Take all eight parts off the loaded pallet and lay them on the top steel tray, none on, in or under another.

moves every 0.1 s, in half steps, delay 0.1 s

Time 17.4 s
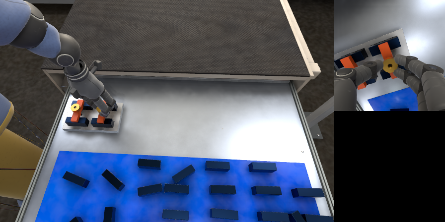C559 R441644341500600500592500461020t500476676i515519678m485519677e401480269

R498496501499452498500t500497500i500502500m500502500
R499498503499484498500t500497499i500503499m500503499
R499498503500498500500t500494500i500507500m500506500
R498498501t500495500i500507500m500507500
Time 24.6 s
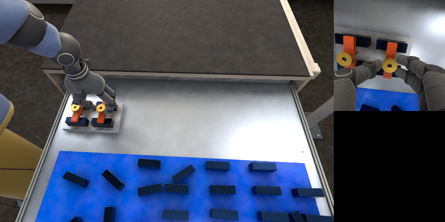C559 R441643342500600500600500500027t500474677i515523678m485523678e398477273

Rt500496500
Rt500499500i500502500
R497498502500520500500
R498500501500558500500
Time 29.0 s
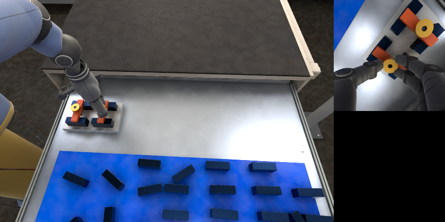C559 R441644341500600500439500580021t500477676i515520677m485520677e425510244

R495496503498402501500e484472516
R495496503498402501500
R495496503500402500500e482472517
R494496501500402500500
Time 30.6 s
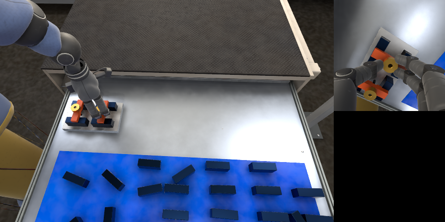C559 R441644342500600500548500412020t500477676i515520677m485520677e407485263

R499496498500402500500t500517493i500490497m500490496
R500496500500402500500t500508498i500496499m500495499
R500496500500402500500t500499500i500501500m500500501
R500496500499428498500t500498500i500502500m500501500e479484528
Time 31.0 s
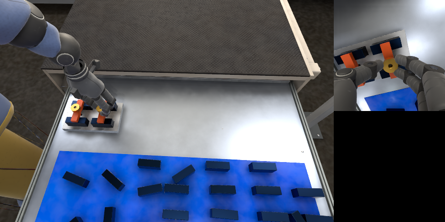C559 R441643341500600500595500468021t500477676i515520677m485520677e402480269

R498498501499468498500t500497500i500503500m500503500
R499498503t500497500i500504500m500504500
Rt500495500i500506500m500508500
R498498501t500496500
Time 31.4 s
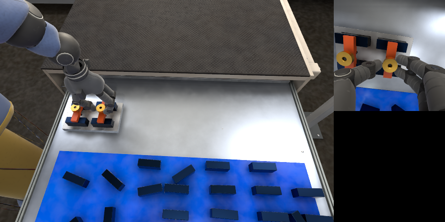C559 R441643341500600500600500500028t500473677i515524677m485523678e398477273

hold
Ri500502501
hold
R498498501500510500500
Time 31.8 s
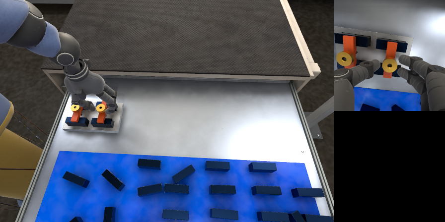C559 R441643341500600500600500500038t500469677i515529678m485529678e398477273

R498498501501546502500
R499498503501580502500e527522470
R498498501500596500500
R498500501500598500500
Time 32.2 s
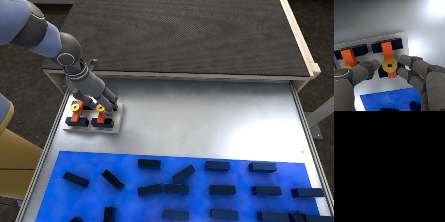C559 R441643341500600500591500459038t500469677i515529678m485529678e401480269

R498498501500598500500e527526470
R498498501500598500500
R498498504500598500500
R498500504500598500500e527528475
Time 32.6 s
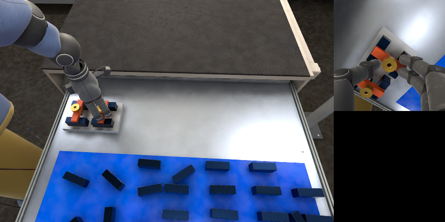C559 R441643341500600500548500412038t500469677i515529678m485529678e407485262

R498500501498598501500
R498498504498598501500e525528479
R499498503500596500500
R498498501500596500500e524530477
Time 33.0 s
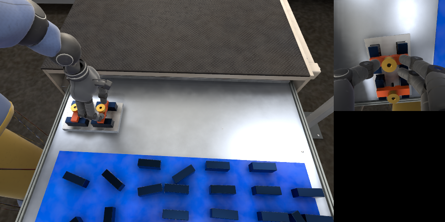C559 R441643342500600500466500406038t500469677i515529678m485529678e412491256

R498500501500598500500
R498500504500598500500e522530482
R497500502500598500500
R498498504500598500500
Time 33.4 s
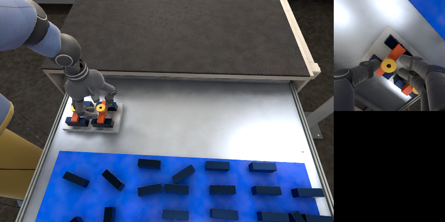C559 R441643341500600500411500454038t500469677i515529678m485529678e417497251

R499498503498598501500e520530483
R498498501499598503500
R497498502500596500500e519530484
R499500503500598500500
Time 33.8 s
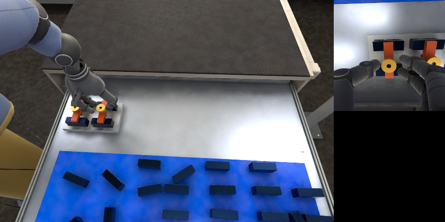C559 R441643341500600500403499526038t500469677i515529678m485529678e421504246

R499500503500598500500e518530487
R499500503500598500500
R497498502498598501500e516530488
R497498502499596503500
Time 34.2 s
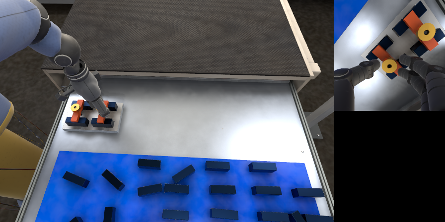C559 R441643341500600500447500585038t500469677i515529678m485529678e425510243

R499498503500596500500t500504500i500496500m500497500e515528489
R499498503500598500500t500510500i500494500m500490500
R498498504500598500500t500505500m500490500e514528492
R498500504500598500500t500505500i500494500m500495500
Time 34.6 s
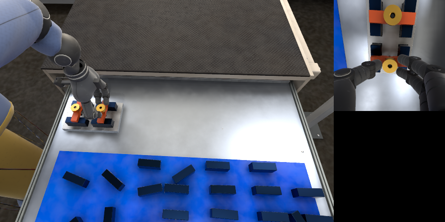C559 R441643341500600500518500598027t500475677i515525678m485524678e428516241

R499498503500596500500t500503499i500498499e514530492
R499498503500568500500t500510497i500494498m500494498
Rt500517494i500490496m500488496
R498498504500476500500t500520492i500487496m500486495
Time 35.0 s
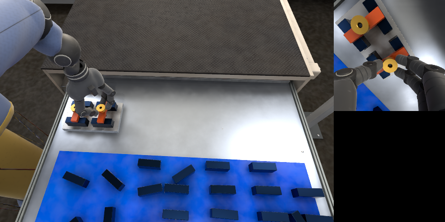C559 R441643341500600500568500573023t500476677i515522678m485522678e431522239

R498498504500430500500i500488496e492482507
R499498505500406500500t500520492i500487496m500486495
R499498505500400500500e487472510
R496496505500398500500m500486495
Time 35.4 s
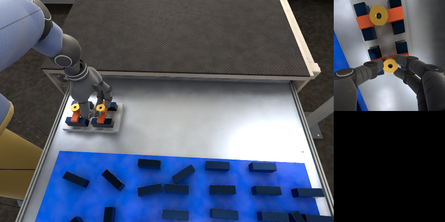C559 R441644341500600500526500597020t500477676i515520677m485520678e429519240

R496496505499398498500
R496498505499400498500e485472514
R494498506500400500500
R494496506500398500500e485472514
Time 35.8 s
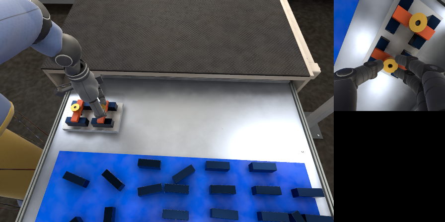C559 R441643341500600500462500592020t500477676i515520677m485520678e426512243

R495496503500398500500e484470516
R493498504500400500500t500519492i500489496m500488495
R493498504500398500500e483472515
R494498501499398498500e482470517
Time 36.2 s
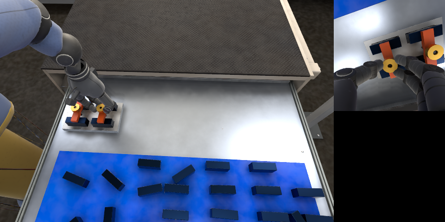C559 R441643341500600500406500533020t500477677i515519677m485519677e423506246

R494496501499398498500
R494496501500400500500t500521492i500489496m500487496e482474517
R494498501500400500500
R494496501500400500500
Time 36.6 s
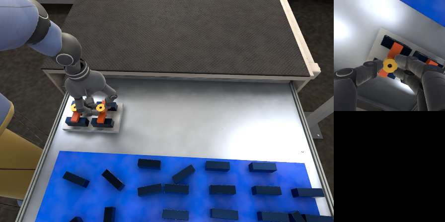C559 R441643342500600500408500460020t500477677i515520677m485519677e419499250

R496496500500398500500e480472521
R496498500500398500500t500520492m500489495
R495496499499398498500
R496496500499398498500t500518493i500490497m500489496e476472526
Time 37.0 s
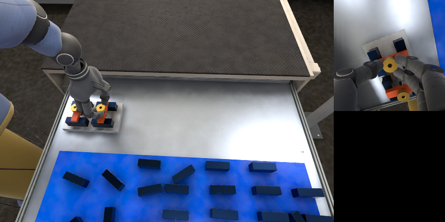C559 R441643342500600500452500413020t500477677i515520677m485519678e414493254

R497498499500398500500t500519492
R497496499500400500500t500520492i500489496m500488496e476474526
R497496499500400500500
R497496499500400500500
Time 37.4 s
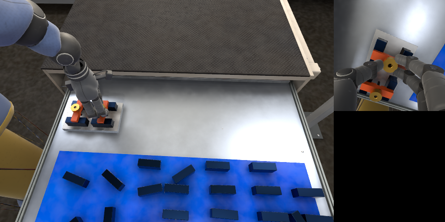C559 R441643342500600500533500406020t500477676i515520677m485519678e409487260

R499496498500400500500e475476529
R500496500499402498500
R498496501499402498500t500518493
R498498501500400500500e478480529
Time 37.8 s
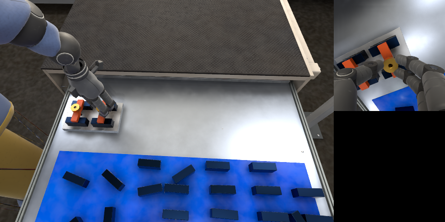C559 R441643342500600499588500453020t500478676i515521678m485520678e403481267

R500496500500416500500
R499492503500456500500
R499490503
hold
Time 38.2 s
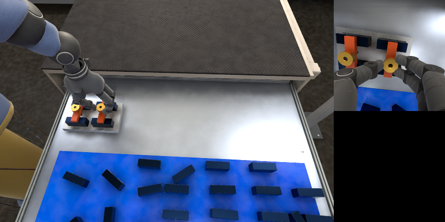C559 R441643341500600500600500500020t500478676i515521678m485520678e399478272

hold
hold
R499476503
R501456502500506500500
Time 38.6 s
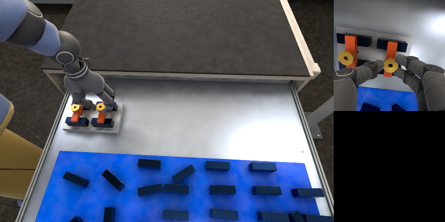C559 R441642341500600500600500500020t500478676i515521678m485520678e398477272

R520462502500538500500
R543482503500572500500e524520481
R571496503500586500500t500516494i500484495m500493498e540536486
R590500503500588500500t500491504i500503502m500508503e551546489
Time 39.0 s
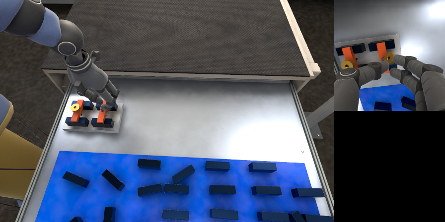C559 R447635342500600500594500465000t500492671i515513675m485510674e398477268

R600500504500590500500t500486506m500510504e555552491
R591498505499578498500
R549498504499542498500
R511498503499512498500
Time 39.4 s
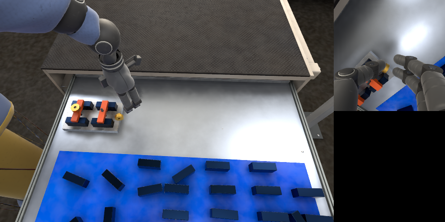C559 R466636342499600500560501420015t500481676i515518678m485518678e409487266

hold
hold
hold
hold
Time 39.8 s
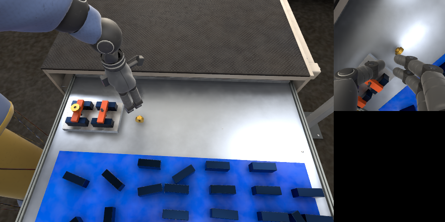C559 R467636342500600500556500417017t500480676i515519678m485519678e410488266

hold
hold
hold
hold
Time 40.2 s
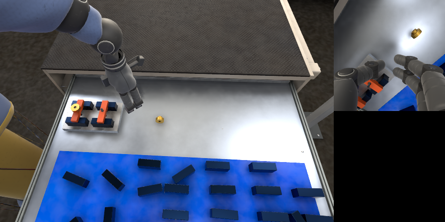C559 R468636342500600500556500417017t500480676i515519678m485519678e410488266

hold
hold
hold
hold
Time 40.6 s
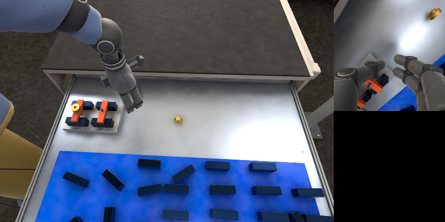C559 R468636342500600500556500417017t500480676i515519678m485519678e410488266

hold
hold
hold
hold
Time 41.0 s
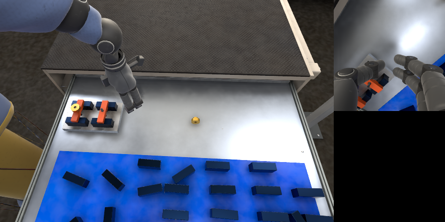C559 R468636342500600500556500417017t500480676i515519678m485519678e410488266

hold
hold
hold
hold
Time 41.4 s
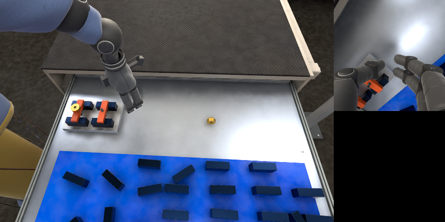C559 R468636342500600500556500417017t500480676i515519678m485519678e410488266

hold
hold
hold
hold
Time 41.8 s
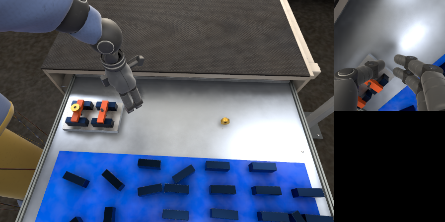C559 R468636342500600500556500417017t500480676i515519678m485519678e410488266

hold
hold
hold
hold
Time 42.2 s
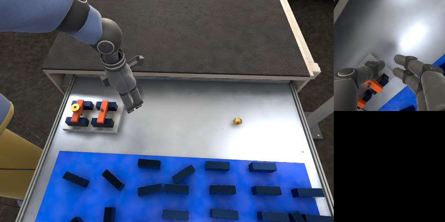C559 R468636342500600500556500417017t500480676i515519678m485519678e410488266

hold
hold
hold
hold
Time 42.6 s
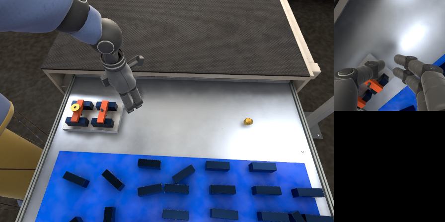C559 R468636342500600500556500417017t500480676i515519678m485519678e410488266

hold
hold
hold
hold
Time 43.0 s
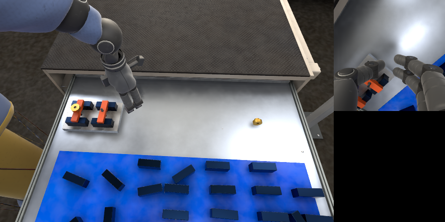C559 R468636342500600500556500417017t500480676i515519678m485519678e410488266

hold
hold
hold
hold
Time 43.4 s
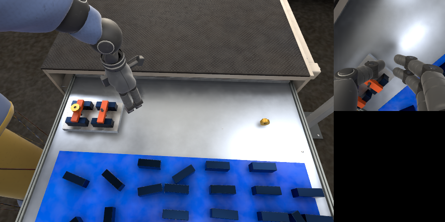C559 R468636342500600500556500417017t500480676i515519678m485519678e410488266

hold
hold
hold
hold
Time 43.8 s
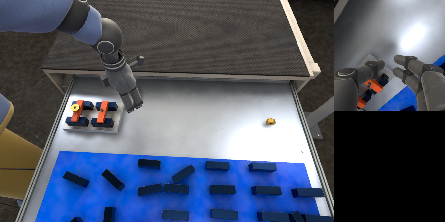C559 R468636342500600500556500417017t500480676i515519678m485519678e410488266

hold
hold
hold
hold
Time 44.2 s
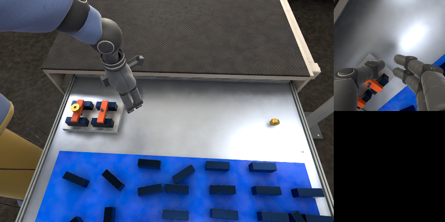C559 R468636342500600500556500417017t500480676i515519678m485519678e410488266

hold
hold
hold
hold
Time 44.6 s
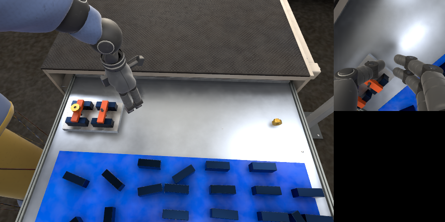C559 R468636342500600500556500417017t500480676i515519678m485519678e410488266

hold
hold
R501494502500506500500t500499500i500501500m500501500
R516480495500538500500t500490500i500510500m500510500
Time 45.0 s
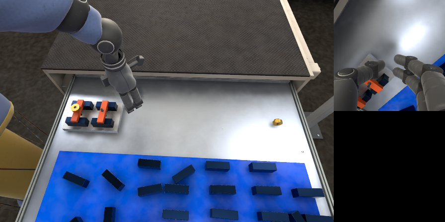C559 R468636342500600500556500417017t500480676i515519678m485519678e410488266

R535462489500572500500t500487500i500514500m500514500
R553444483500586500500t500489500
R564432479500588500500
R567426480500588500500m500502500
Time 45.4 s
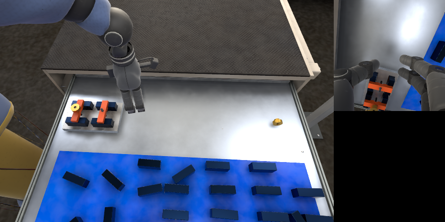C559 R477627339500600500506500400042t500467677i515532678m485531678e412490260

R570424478500590500500e509510495
R570424478499588498500
R571424479497588499500
R569428479498588501500
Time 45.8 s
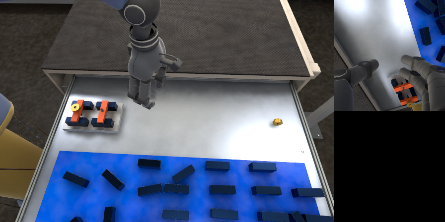C559 R493610334500600501442501419044t500466676i515533678m485532678e413491257

R567430480500588500500
R555442484499588498500
R540456488497582499500
R520476495497550499500
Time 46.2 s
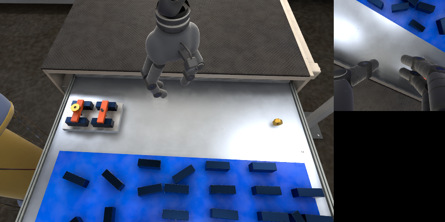C559 R506597329500600501404500473044t500466676i515533678m485532678e416495260

R505490501
hold
hold
hold
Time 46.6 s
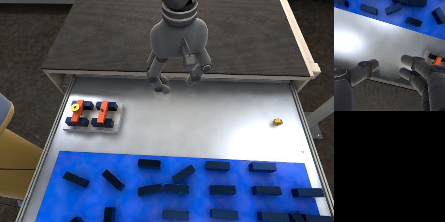C559 R508594329500600500401500487044t500466676i515533678m485532678e417496262

R498500501500500500500
R510506501495490496500t500501500m500499500
R530518503491474489500t500506499i500496499m500496499
R553532508486462485500t500503500i500497500m500497500
R573546506484458481500t500504499i500497499m500496499
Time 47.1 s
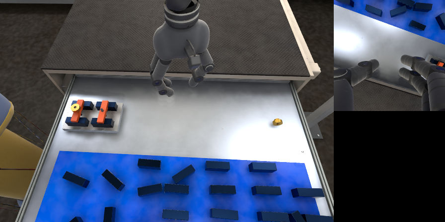C559 R512597329504600497402503478042t500468676i515532678m485531678e417497265

R586556508485458479500t500511497i500492498m500491498e531548542
R591558505485458479500t500502500i500499500m500499500e542566529
R593558504485458479500t500506499i500495500m500496500e550580515
R593558504485458479500t500494502i500502502m500504502e553588504
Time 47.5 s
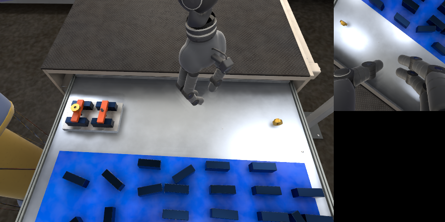C559 R527607329516598490413510452028t500476675i515527676m485525677e423505274

R591558500485458479500m500503501e548586502
R591558500485458479500e544588500
R590558503485458479500e542592496
R592558502485458479500i500501500e538590494
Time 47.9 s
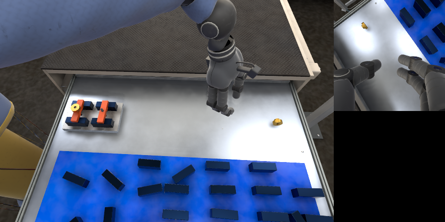C559 R551621329534593488437513423035t500471676i515528678m485528678e432523276

R592560502485458479500e532586495
R593560501485458479500e524580498
R591558500487458478500e526582497
R588554500487456478500e526588489
